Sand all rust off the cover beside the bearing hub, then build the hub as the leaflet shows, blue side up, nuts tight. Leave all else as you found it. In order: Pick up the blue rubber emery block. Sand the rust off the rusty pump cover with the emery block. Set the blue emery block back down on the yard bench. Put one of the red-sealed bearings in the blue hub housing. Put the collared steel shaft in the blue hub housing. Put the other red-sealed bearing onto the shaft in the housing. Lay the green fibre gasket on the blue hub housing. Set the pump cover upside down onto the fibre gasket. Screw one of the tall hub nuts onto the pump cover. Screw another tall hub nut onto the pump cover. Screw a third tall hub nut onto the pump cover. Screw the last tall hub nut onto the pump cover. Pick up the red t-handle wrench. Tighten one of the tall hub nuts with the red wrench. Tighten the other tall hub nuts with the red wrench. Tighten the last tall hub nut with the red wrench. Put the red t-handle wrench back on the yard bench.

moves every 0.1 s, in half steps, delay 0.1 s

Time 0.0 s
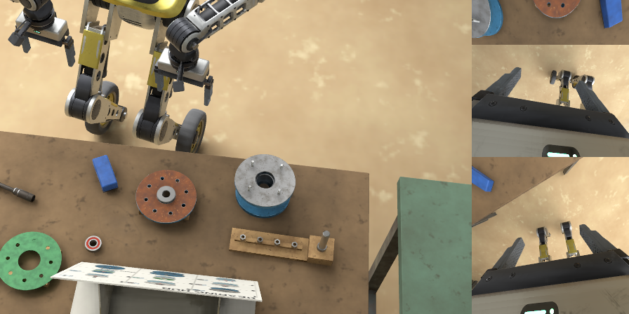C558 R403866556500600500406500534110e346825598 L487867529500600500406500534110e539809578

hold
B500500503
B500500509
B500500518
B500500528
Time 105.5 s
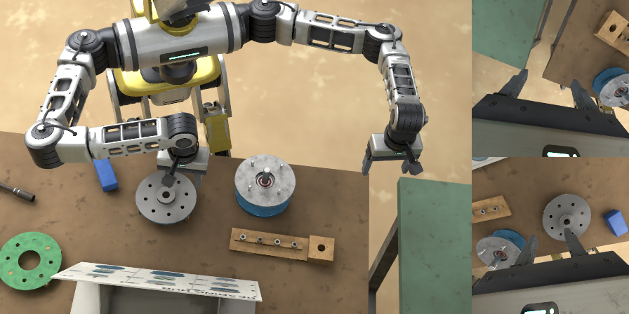C558 R482881473500600501401500513053e410838474 L606875481500600500400500492085e606841550

R402506472
R402510472
R402514472500498500500
R404516472
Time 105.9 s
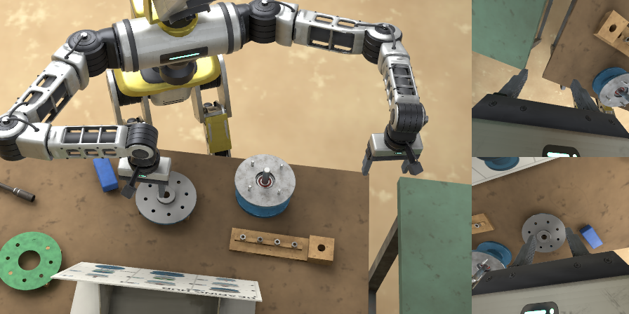C558 R463882468500600501401500513058e396841479 L606875481500600500400500492085e606841550

R404514472
R404512472
R402510472500498502500
R402510472500498502504e446502555
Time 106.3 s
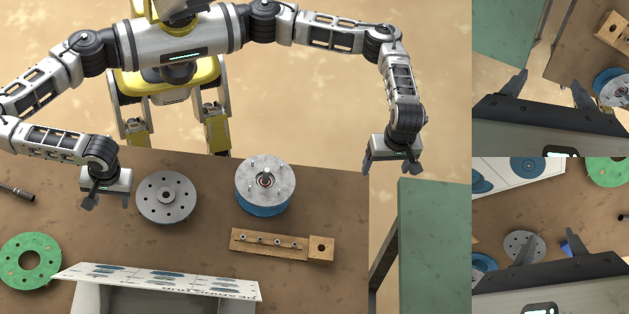C558 R440885462500600501401500511058e376845492 L606875481500600500400500492085e606841550

R402512472
R401512474
R401512474
R401512474500498500500
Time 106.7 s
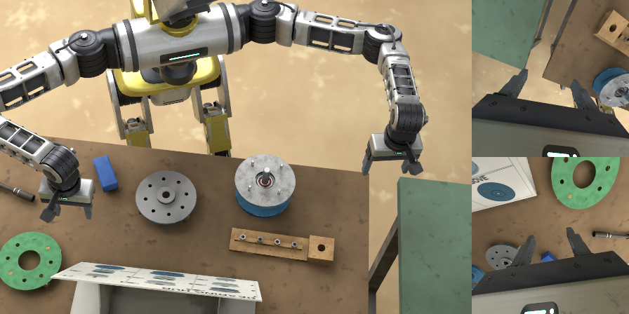C558 R419888456500600501401500511062e367847504 L606875481500600500400500492085e606841550

R402514472
R405518469
R413530460
R424540457500500502504
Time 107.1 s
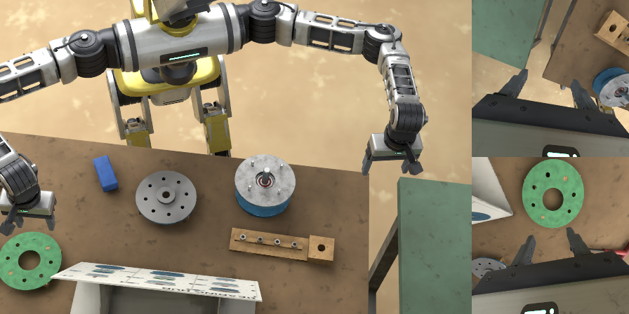C558 R401891450500600501401500510062e363848510 L606875481500600500400500492085e606841550

R436542460
R451536463
R464528471
R472522479
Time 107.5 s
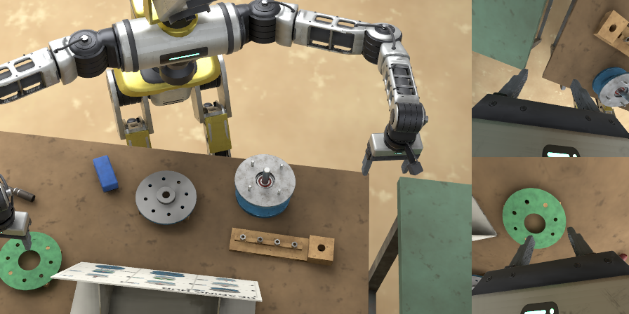C558 R387900441500600501400500510066e364850509 L606875481500600500400500492085e606841550

R484512490
R497504497500500500503
hold
R500500500500500500495
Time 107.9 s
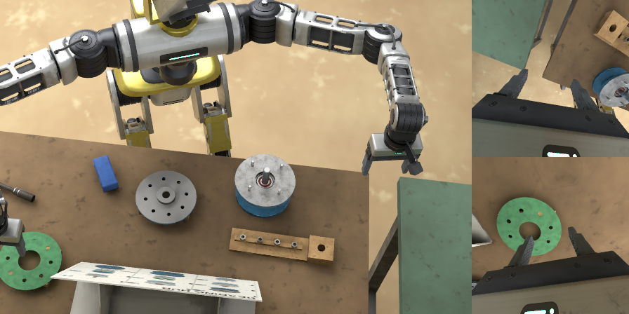C558 R385902440500600501400500510069e364850508 L606875481500600500400500492085e606841550

R500500500
hold
hold
R500504498
R499512498
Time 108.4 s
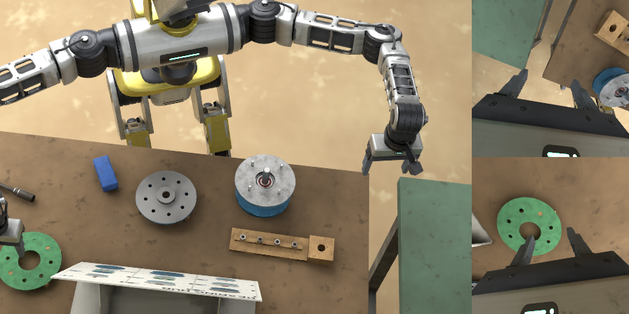C558 R385902440500600501400500510064e364850508 L606875481500600500400500492085e606841550

R499518498
R499522496
R499526498
R498528500
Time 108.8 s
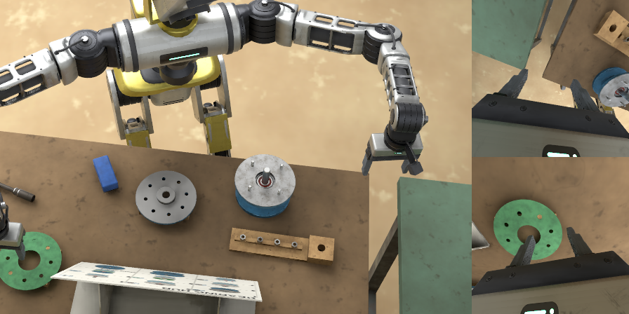C558 R385906439500600501400500510064e364851508 L606875481500600500400500492085e606841550

R498524500
R498520500
R500516500
R500510500
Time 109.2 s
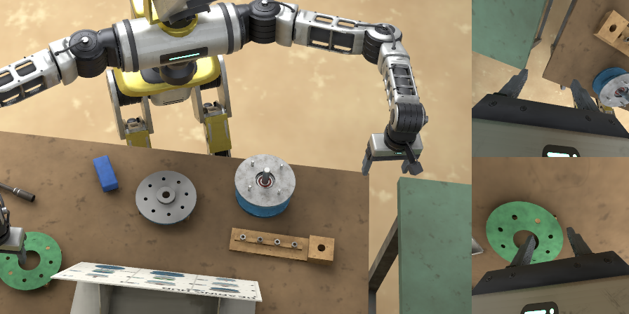C558 R385911439500600501400500510064e364852508 L606875481500600500400500492085e606841550

R500506500
hold
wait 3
R502500500
hold
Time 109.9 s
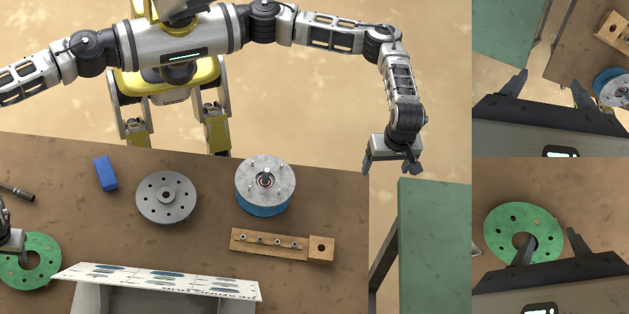C558 R385912439500600501400500510064e364852508 L606875481500600500400500492085e606841550

R502500500
hold
hold
R500500500500500500495
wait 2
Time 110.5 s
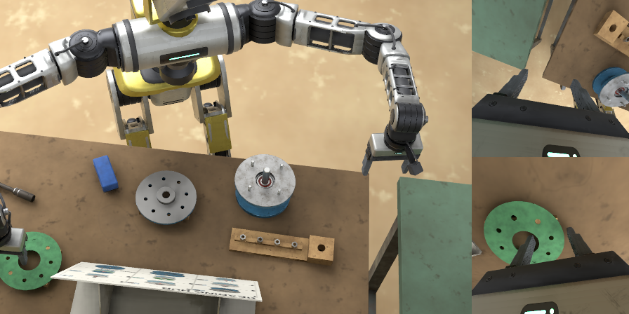C558 R385912439500600501400500510059e364852508 L606875481500600500400500492085e606841550

R500500500500500500495
hold
R500500500500500500495
hold
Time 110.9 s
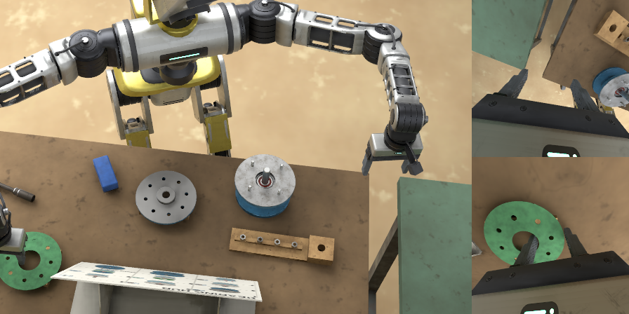C558 R385912439500600501400500510054e364852508 L606875481500600500400500492085e606841550

R500500500500500500495
hold
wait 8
R500480500
R501460502
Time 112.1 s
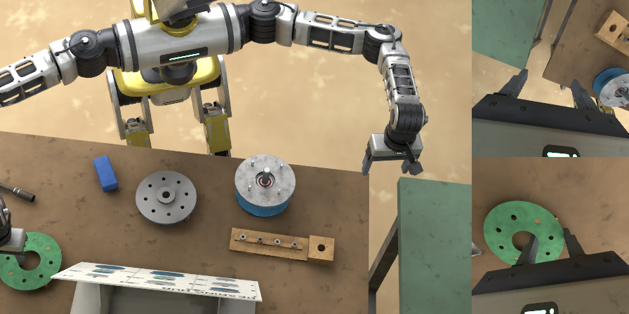C558 R385911439500600501400500510050e364852508 L606875481500600500400500492085e606841550

R508448510
R518446521
R534456539
R550466555500502500500
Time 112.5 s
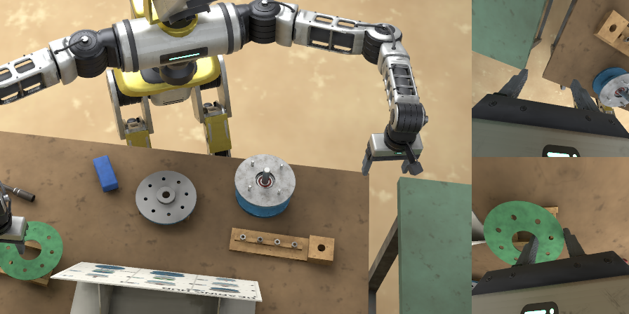C558 R388901442500600501400500510049e363850509 L606875481500600500400500492085e606841550

R559472564
R560470566
R560470566500502498500
R562470567
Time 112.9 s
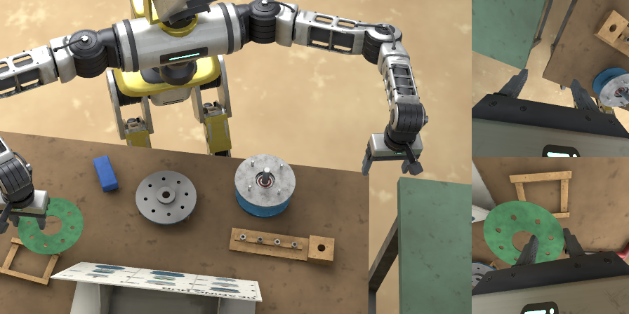C558 R402894458499600500401499511049e360849516 L606875481500600500400500492085e606841550

R565470561
R569472554e505490487
R578478542
R586486529
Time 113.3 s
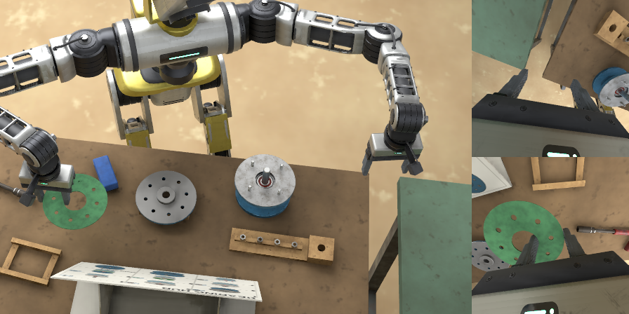C558 R414888468499600500401499512049e360848516 L606874481500600500400500492085e606840550

R590490520e535490441
R589490515
R589490515
R590492518e555486433
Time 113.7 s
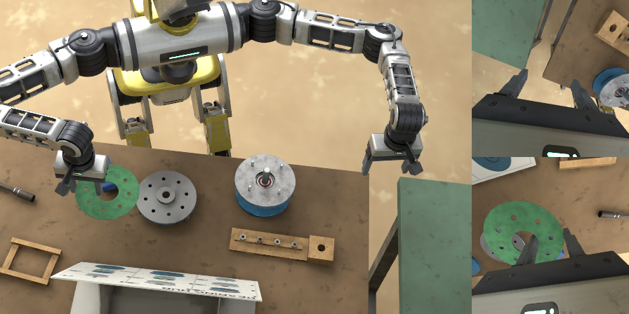C558 R433886473499600501401499512049e367846503 L606875481500600500400500492085e606840550

R592492518
R592492520
R590490520
R588488519e576478449
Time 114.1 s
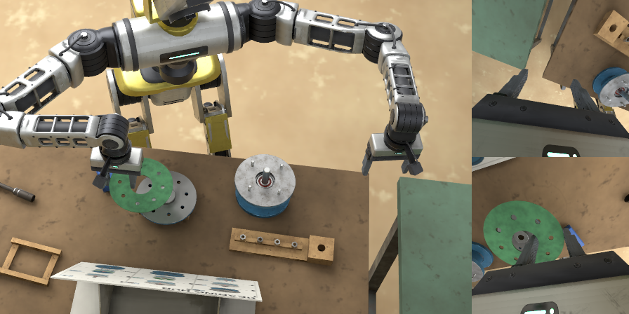C558 R455884477499600501401499511049e384843486 L606875481500600500400500492085e606840550

R588488519
R587488521
R589488522
R589490522
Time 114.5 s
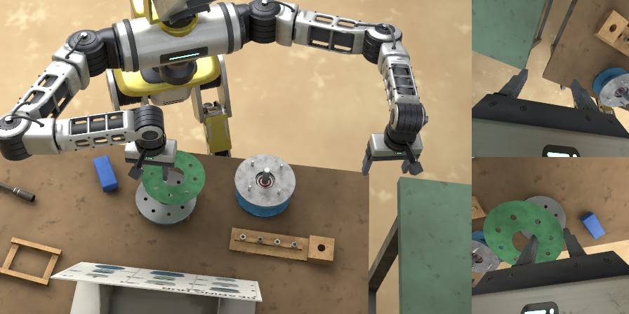C558 R474882482499600501401499512049e403838476 L606875481500600500400500492085e606841550

R590490520
R590488518
R588488517
R589488515e589480497
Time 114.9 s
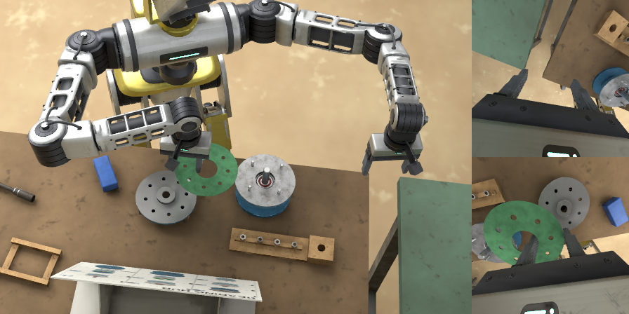C558 R493879486499600501401499512049e423835472 L606875481500600500400500492085e606841550

R589494514
R590498512
R590504510
R591506506
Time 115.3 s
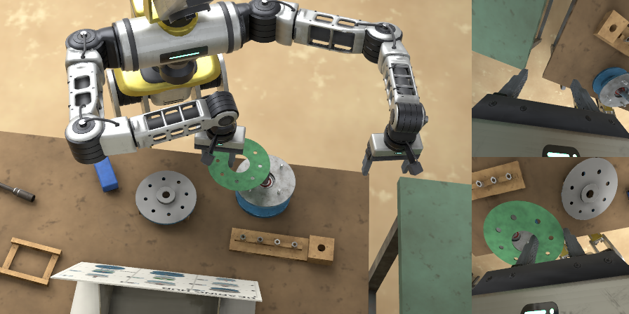C558 R512879488499600501401499512049e442833474 L606875481500600500400500492085e606840550

R575512504
R555516503
R531520501
R513524499
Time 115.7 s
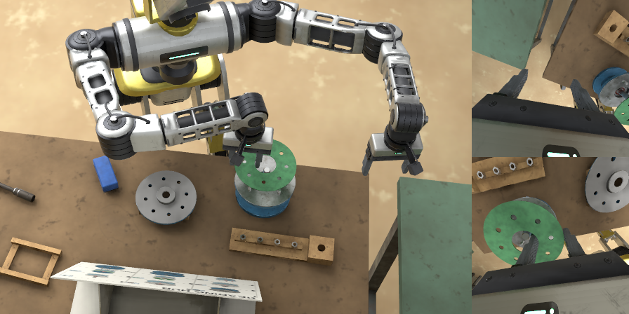C558 R525882489500600501401500512049e454835477 L606875481500600500400500492085e606840550

R502516499
R500506500
hold
hold
hold
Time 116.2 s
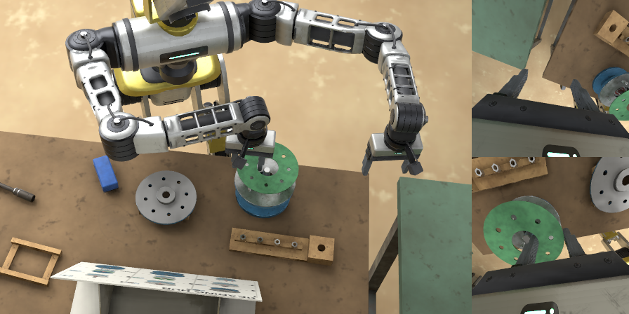C558 R525884489500600501401500511049e454836477 L606875481500600500400500492085e606840550

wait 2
R498504500500502500500
R499510498
R499516498
R499518498
R498520500
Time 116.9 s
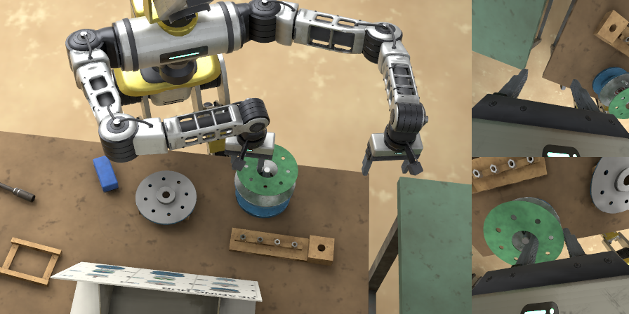C558 R525886489500600501401500512049e454837476 L606875481500600500400500492085e606840550

R500522500
R500522500
R500518500
R500512500
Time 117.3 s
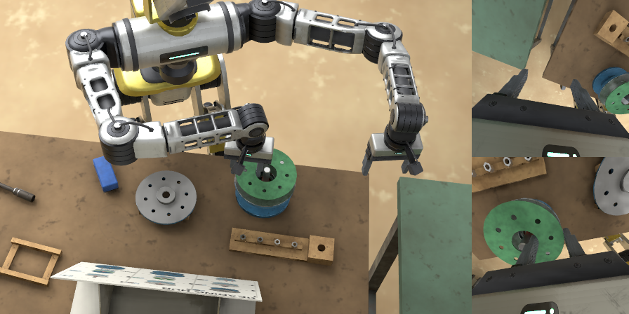C558 R525891488500600501401500512049e453839476 L606875481500600500400500492085e606840550

R498508500
hold
R500502500
hold
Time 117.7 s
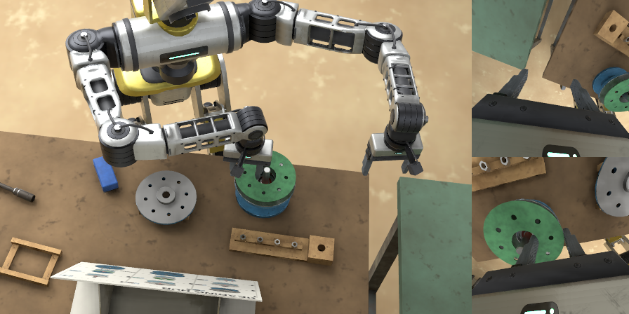C558 R524892488500600501401500512049e453840476 L606875481500600500400500492085e606840550

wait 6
R502498500
hold
R502500500
R500504500
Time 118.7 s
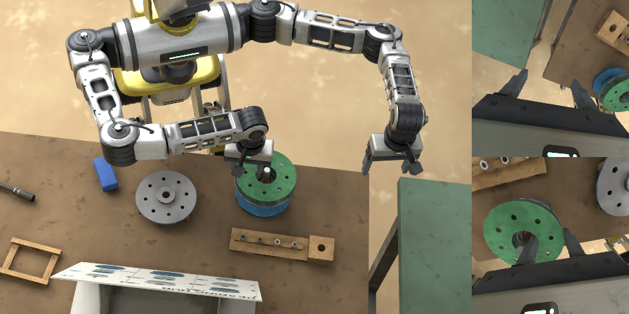C558 R525892488500600501401500512049e454840476 L606875481500600500400500492085e606840550

R500506500
R500506498
R500506498
R500506500
